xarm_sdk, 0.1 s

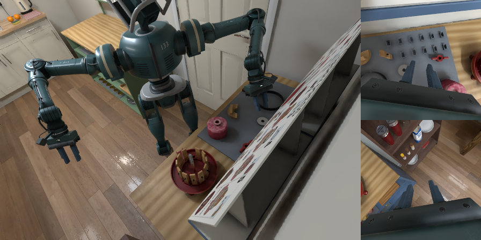R 407 -469 1060, 49 -6 -87, -13 -99 0, 40. L 423 405 1019, 50 6 -86, 11 -99 0, 30. Base. Camera 924 -15 1701, -64 5 -76, 26 95 -16
right.set_servo_cartesian([407.2, -469.3, 1059.5, -179.8, -29.9, -7.5])
right.set_gripper_position(310)
left.set_servo_cartesian([422.7, 405.5, 1019.0, -179.9, -30.1, 6.3])
left.set_gripper_position(232)
base.move(0.0, 0.0, 0.0)

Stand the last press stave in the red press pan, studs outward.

right.set_servo_cartesian([407.3, -469.2, 1059.5, -179.8, -29.9, -7.5])
left.set_servo_cartesian([415.3, 453.7, 1013.2, -180.0, -28.1, 15.4])
base.move(-0.1, 0.2, 0.0)
